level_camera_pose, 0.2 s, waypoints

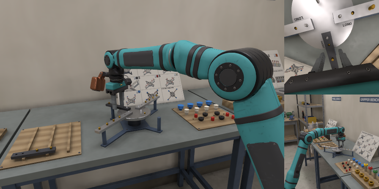R -124 335 882, 0 100 0, -54 0 -84, 44. Camera 412, -1 30 95, 100 2 0
R469584471500600500446500416044

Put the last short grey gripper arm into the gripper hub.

R469580470500600500446500416044
